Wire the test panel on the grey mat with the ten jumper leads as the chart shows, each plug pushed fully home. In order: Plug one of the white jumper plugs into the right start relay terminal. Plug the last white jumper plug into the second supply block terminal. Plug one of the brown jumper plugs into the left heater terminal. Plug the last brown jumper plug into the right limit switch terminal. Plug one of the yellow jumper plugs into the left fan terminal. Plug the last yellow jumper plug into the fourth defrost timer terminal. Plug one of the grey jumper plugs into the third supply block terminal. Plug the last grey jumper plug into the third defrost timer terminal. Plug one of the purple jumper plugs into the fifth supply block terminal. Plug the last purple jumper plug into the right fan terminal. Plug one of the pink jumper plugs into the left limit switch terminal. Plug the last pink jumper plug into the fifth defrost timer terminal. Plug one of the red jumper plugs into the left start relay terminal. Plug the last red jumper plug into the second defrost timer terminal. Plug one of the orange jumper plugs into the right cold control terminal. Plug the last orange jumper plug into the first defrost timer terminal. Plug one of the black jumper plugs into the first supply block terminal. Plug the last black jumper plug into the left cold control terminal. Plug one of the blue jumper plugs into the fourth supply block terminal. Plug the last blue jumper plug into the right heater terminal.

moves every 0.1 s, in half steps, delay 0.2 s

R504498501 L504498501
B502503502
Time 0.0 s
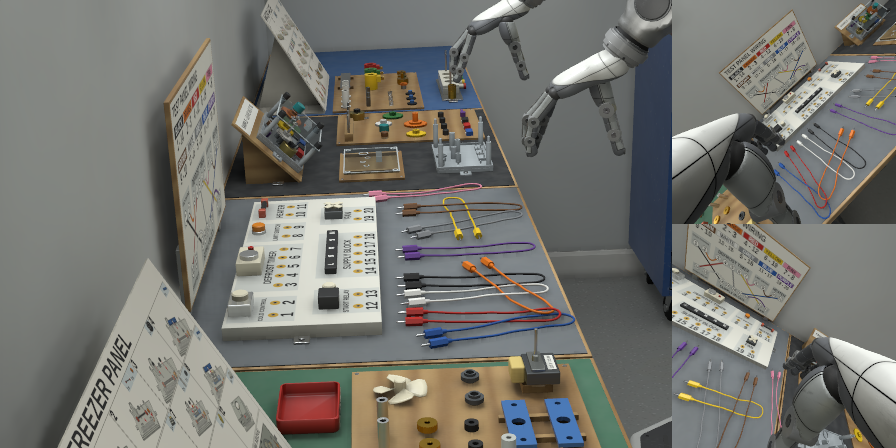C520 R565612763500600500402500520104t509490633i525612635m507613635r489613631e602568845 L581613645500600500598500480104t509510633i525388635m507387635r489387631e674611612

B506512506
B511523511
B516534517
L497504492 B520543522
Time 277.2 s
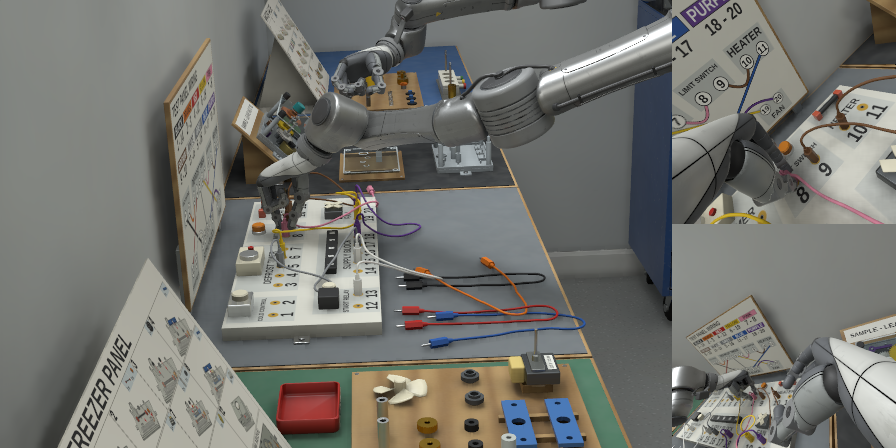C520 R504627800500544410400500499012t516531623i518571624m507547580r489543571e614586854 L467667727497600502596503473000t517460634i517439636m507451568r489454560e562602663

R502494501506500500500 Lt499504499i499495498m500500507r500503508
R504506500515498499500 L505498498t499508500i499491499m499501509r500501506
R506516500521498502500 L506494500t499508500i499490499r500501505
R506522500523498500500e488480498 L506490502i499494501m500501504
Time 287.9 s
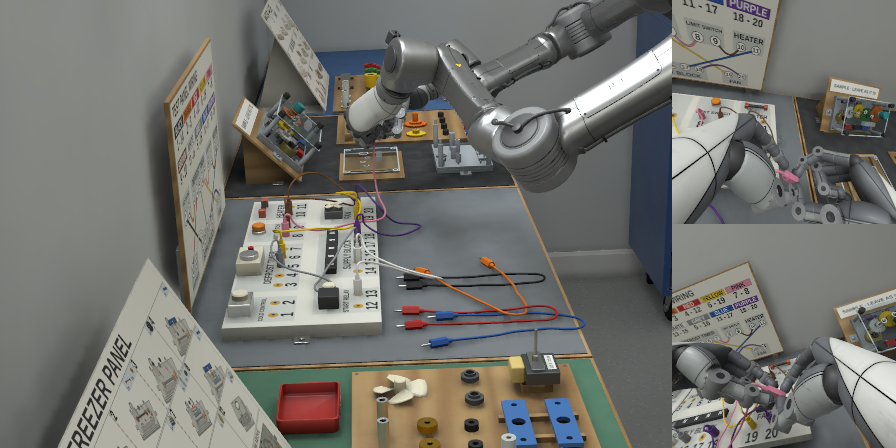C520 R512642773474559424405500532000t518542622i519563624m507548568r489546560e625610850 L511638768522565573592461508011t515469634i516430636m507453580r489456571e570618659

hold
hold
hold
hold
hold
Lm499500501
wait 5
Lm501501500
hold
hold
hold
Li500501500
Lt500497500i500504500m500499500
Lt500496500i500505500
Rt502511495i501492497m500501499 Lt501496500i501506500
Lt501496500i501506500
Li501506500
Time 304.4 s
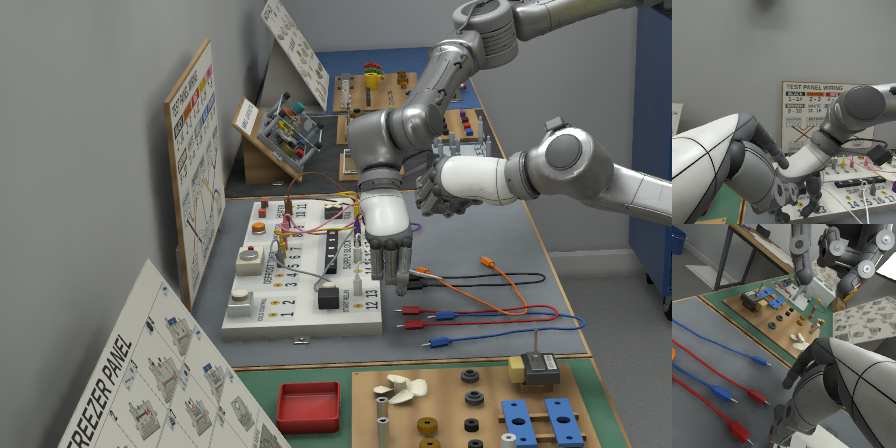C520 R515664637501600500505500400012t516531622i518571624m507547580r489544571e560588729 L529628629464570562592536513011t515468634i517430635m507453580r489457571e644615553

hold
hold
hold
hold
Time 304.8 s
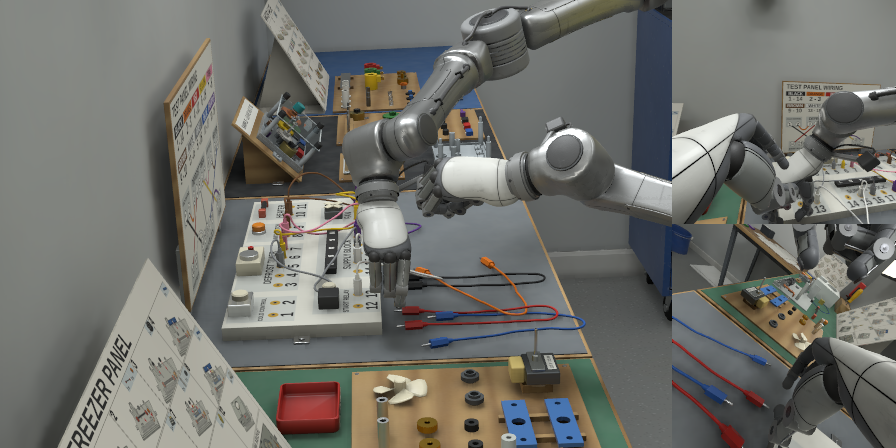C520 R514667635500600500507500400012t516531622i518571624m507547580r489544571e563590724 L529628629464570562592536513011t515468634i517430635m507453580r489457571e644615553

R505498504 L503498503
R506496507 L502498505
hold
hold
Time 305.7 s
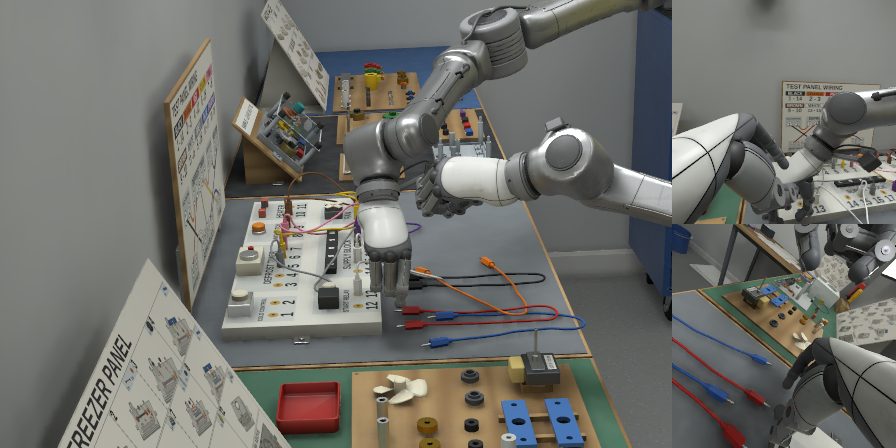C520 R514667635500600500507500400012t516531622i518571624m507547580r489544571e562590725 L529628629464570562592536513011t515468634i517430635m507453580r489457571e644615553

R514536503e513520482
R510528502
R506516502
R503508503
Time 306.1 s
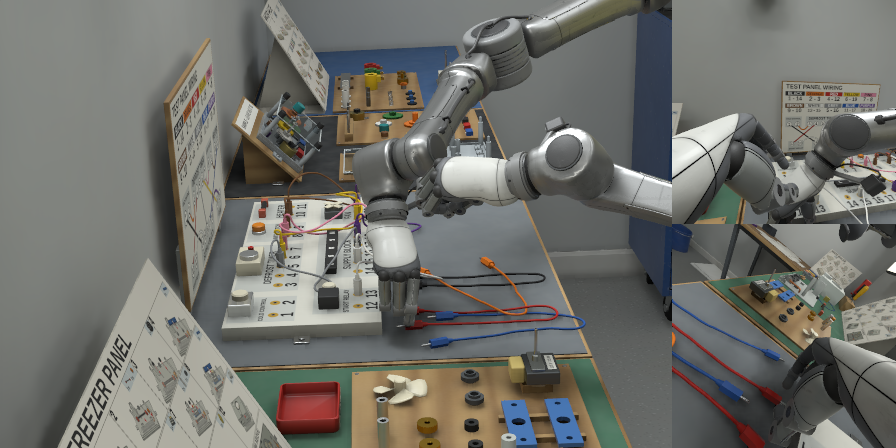C520 R517676635500600500507500400012t516531622i518571624m507547580r489544571e564595724 L529628629464570562592536513011t515468634i517430635m507453580r489457571e644615553

hold
hold
Rt500502500i500498500
Rt501505500i500495500
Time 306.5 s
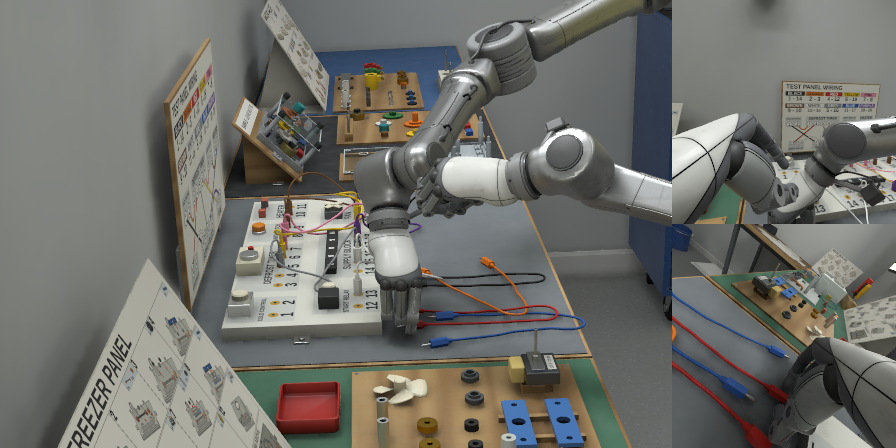C520 R518678635500600500507500400012t516531622i518571623m507547580r489544571e565596723 L529628629464570562592536513011t515468634i517430635m507453580r489457571e644615553

Rt501505500
Rt501505500i501495500
Rt501505500i501495500
Rt501505500
Rt501505500i500495500
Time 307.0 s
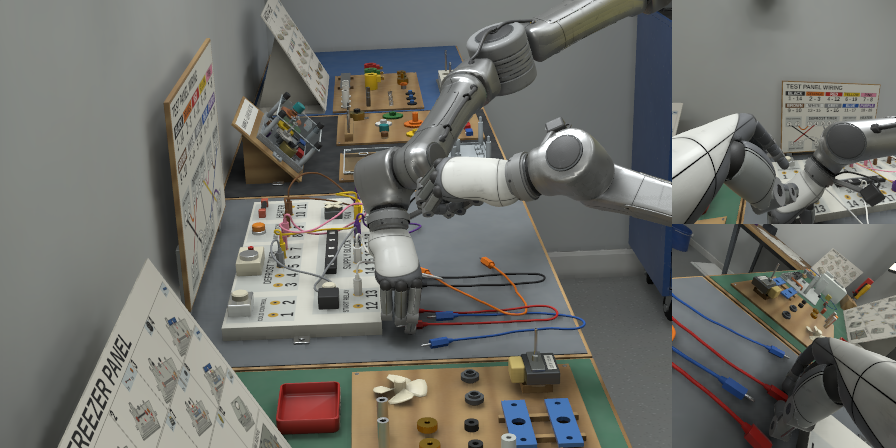C520 R517678635500600500507500400005t517536622i518568624m507547580r489544571e565596723 L529628629464570562592536513011t515468634i517430635m507453580r489457571e644615553

Rt500502499i500498499
Rt501505498i501495498m500500498r500500499
Rt500505498m500500497r500500497
Ri501495498m500500497
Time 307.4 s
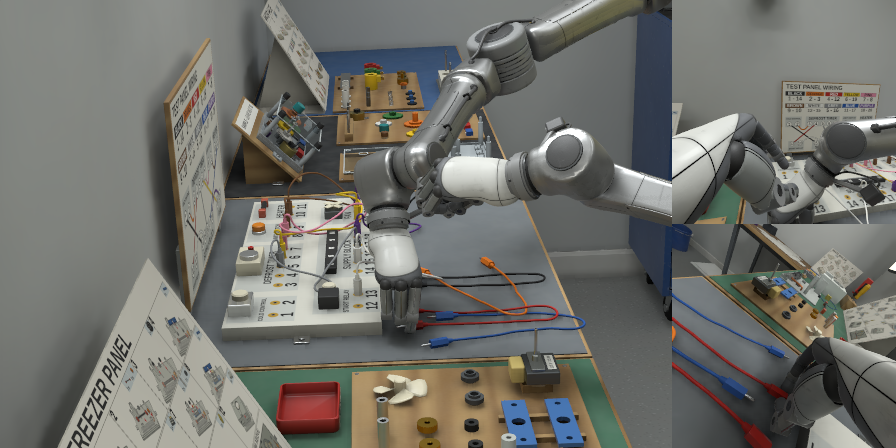C520 R517678635500600500507500400000t518540623i518565624m507547580r489544571e565596723 L529628629464570562592536513011t515468634i517430635m507453580r489457571e644615553

Rt500505498m500500497r500500497
Rt500505498m500500497r500501498
Rt500505498m500501498r500501498
hold
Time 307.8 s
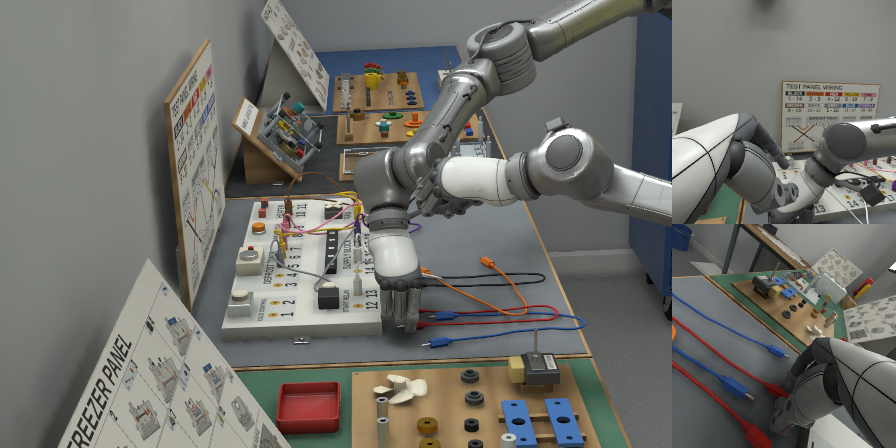C520 R517678635500600500507500400000t518540622i519565623m507547576r489544568e565596723 L529628629464570562592536513011t515468634i517430635m507453580r489457571e644615553

hold
R505492504t500504499 L500498504
R505484504m500500501r500500501 L500498506
R503474503501504498500t500504499 L499502508502498501500
R501466503500508494500t500505499i500496499 L499506508
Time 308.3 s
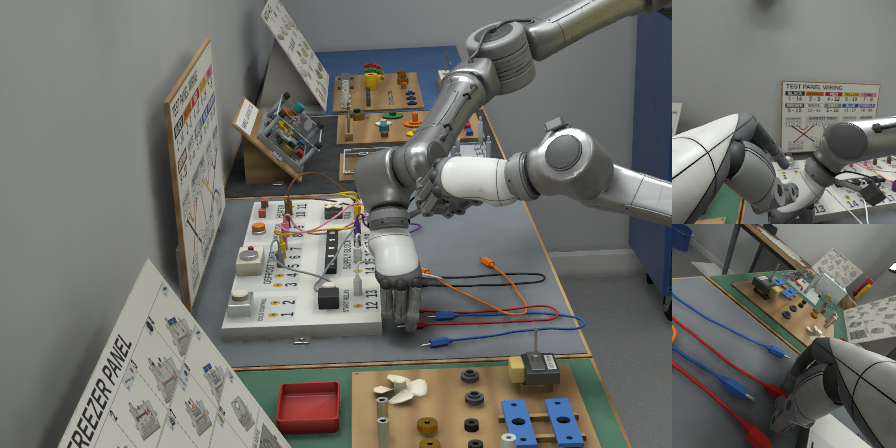C520 R518677635500600500507500400000t518541622i519564623m507548574r489545566e565596723 L529628629464570562592536513011t515468634i517430635m507453580r489457571e644615553

R501462503499516485500t500506498i500495498 L499506508
R500462504497526473500t500507498i501493498 L499506508
R499460508496534466500t500508497i501492497m500500499r500500499 L499506508
R498458510495538462500t500509497i501491497 L499506508
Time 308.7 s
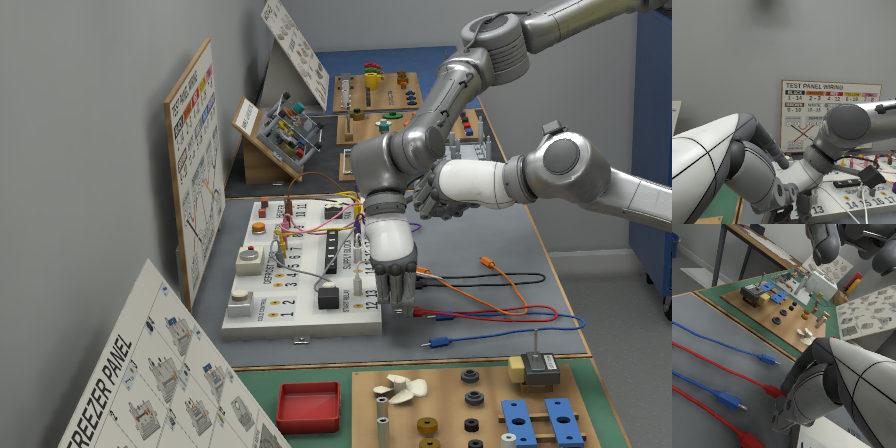C520 R518671635509600500498500400000t518541622i519564623m507547575r489545567e563592725 L528630631464569563592536514011t515468634i517430635m507453580r489457571e643618555

R499456513492538460500t501510496i502490496m500500499e492486516
R501456513488538463500t501511495m500500499r500500499 L502500505
R501458515486540465500t501512495i502489495
R502460518482540463500t501513494i502488494m500500499r500500499
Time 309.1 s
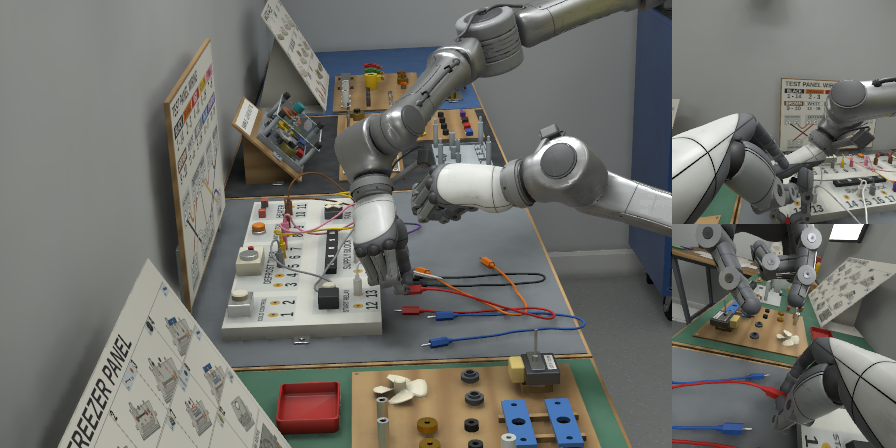C520 R518662636535593489470500405000t518542623i519563624m507547574r489545566e561590729 L528631632464569563592536514011t515468634i517430635m507453580r489457571e643620556

R503460520479540464500t501514494m500500499
R507462520476538467500t501514494i502487494m500500499r500501499e491500569
R509464521475538469500t501515494i502486493m500500499e495500573
R510464523473540470500t501516493i503485492m500500499r500500499e498502577
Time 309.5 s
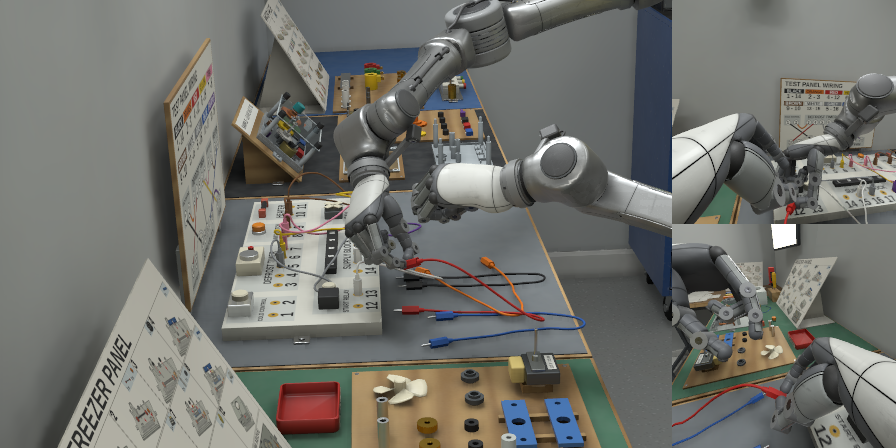C520 R518653638551578464443500418000t518542623i519563624m507547573r489545565e558588743 L528631632464569563592536514011t515468634i517430635m507453580r489457571e643620556

R512464524470538473500t501517492m500500499r500500499e501500571
R516468521471536476500t501517492i503484492m500501498r500500499e502494561
R519478512475530482500t501518492i503483491r500500499e500494539
R520488503479522488500t502519491
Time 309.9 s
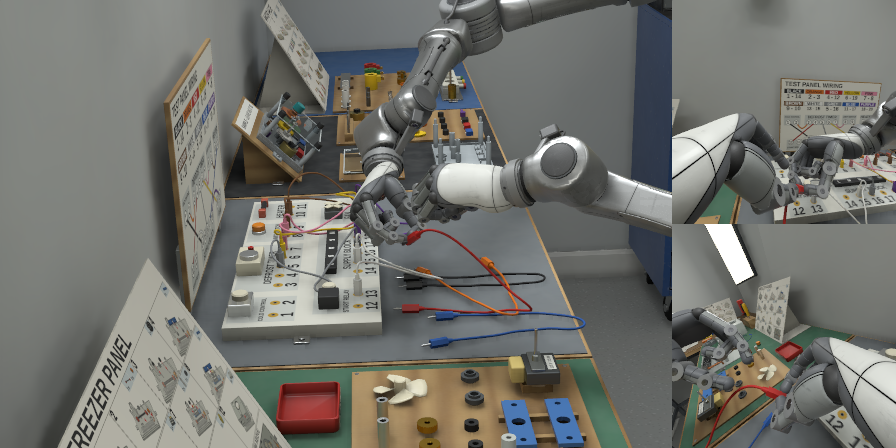C520 R519646641552560438424499435000t518542623i519562624m507547572r489545564e557586760 L528631632464569563592536514011t515468634i517430635m507453580r489457571e643620556

R513496501488512493500t502520491i504482490m500500499r500501499
R506498500t502520490i504482489r500501499
Rt502521490i504481489m500500499r500501499
Rt502522489i504480488m500500499r500500499
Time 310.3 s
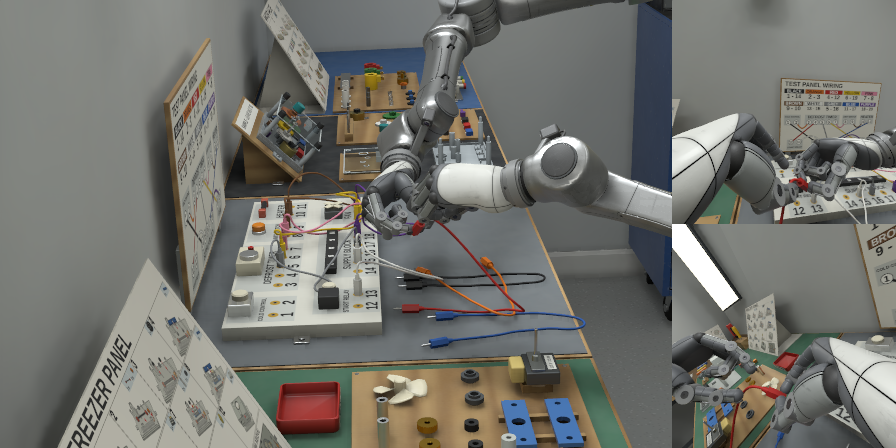C520 R522642642545544422413500450000t518542623i519562624m507548570r489546562e556583766 L528631632464569563592536514011t515468634i517430635m507453580r489457571e643620556

Rt502522489r500500499
Rt502522489
Rt502522489m500500499
Rt502521489 L499502508496496500500
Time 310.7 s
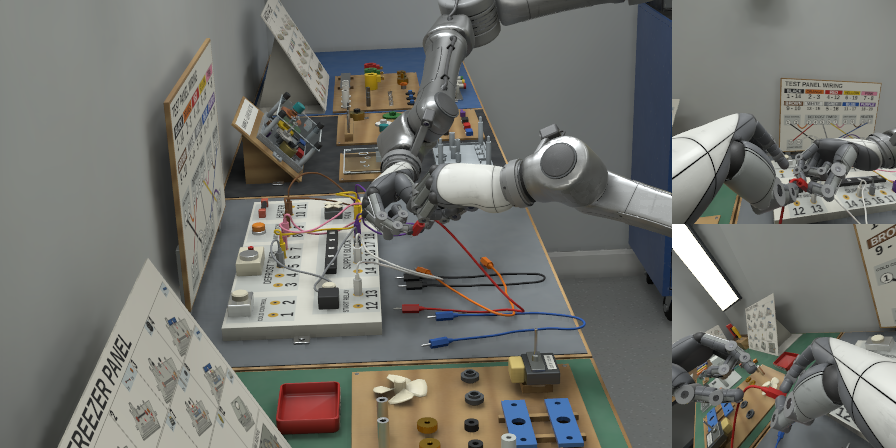C520 R522642642545544422413500450000t518542623i520562624m507548568r489546561e556584766 L528631632464569563592536514011t515468634i517430635m507453580r489457571e643620556

Rt502521489r500500499 L493510523489494500500
Rt502521489 L489518530487494499500e469526525
Rt502521489 L487522529
Rt502521489 L490522522
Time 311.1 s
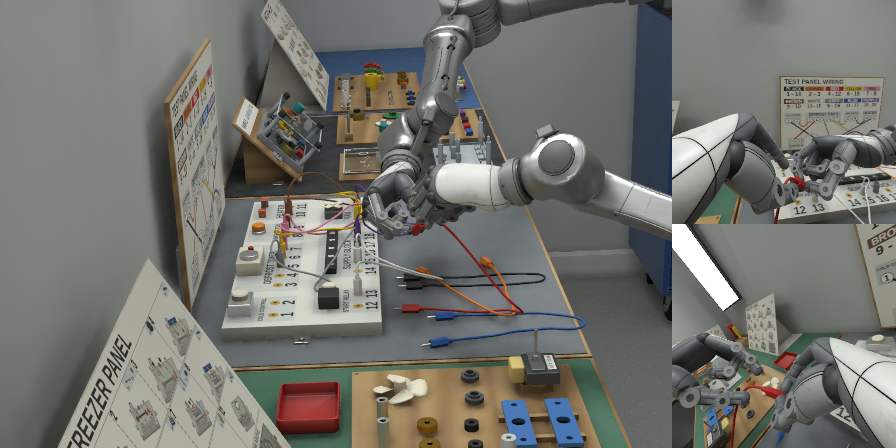C520 R522642642545544422413500450000t518542623i520562624m507548568r489546560e556584766 L526633635462572558592537514011t515468634i517430635m507453580r489457571e641623558

Rt502521489 L494516515
Rt502521489 L498508510
Rt502521489
Rt502522489
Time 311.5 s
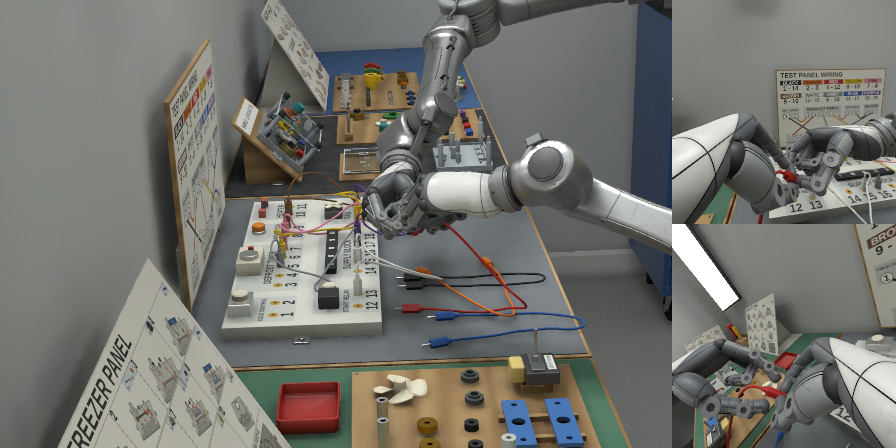C520 R522642642545544422414500450000t518542623i520562624m507548568r489546560e556584766 L524638638462573557592537515011t515468634i517430635m507453580r489457571e637628563

Rt502522489
Rt502521489
Rt502521489 Lt501497500i500502500
Rt502522489 Lt501496500i500504500
Rt502522489 Lt501496500
Rt502522489 Lt500496500i500504500
Rt502521489 Li500504500
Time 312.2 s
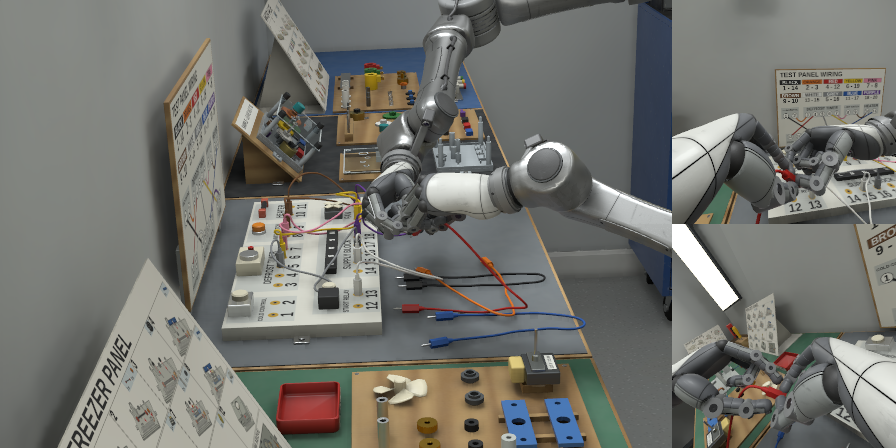C520 R522642642545544422414500450000t518542623i520562624m507548568r489546560e556584766 L524638639462573557592537515007t516466634i517432635m507453580r489457571e637629563

Rt502521489 Lt500497500i500505500
Rt502522489 Lt500501500i501505500
Rt502522489 Li501506500
Rt502522489 Lt500498499i500503499
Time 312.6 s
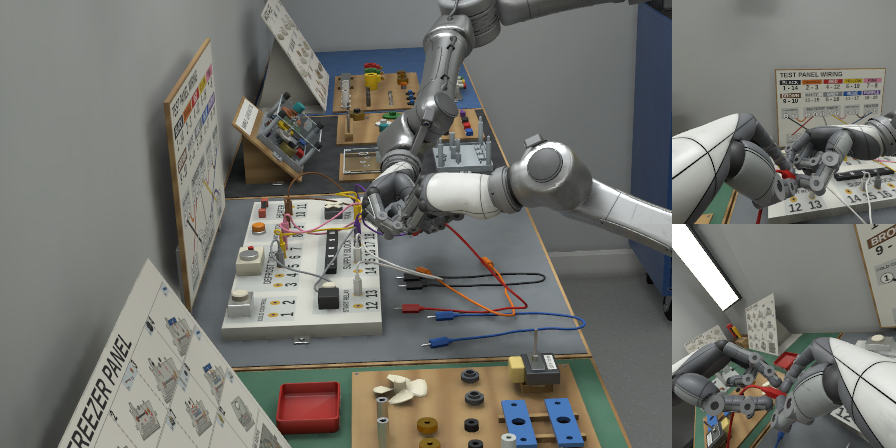C520 R522642642545544422414500450000t518542623i520562624m507548568r489546560e556584766 L524638639462573557592537515003t516463634i517435636m507453580r489457571e637629563

Rt502522489 Lt502484495i503515494m500500498r500500498
Rt502522489 Lt503471488i505528486m500500496r500500497
Rt502522489 Lt504464483i507536480r500500497
Rt502522489 Lt504465483m500500497r500500497
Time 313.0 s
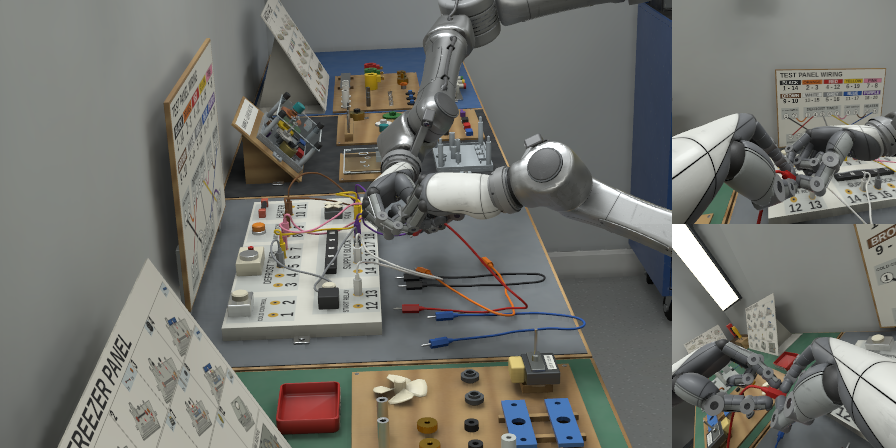C520 R522642642545544422414500450000t518542623i520562624m507548568r489546560e556584766 L524638639462573557592537515000t516462634i517438636m507453580r489457571e637629563

Rt502522489 Lt504465483m500500497r500500497
Rt502522489 Lt504465483m500500497r500500497
Rt502522489 Lt504466483m500500497r500500497
Rt502522489 Lt504466483m500500497r500499497
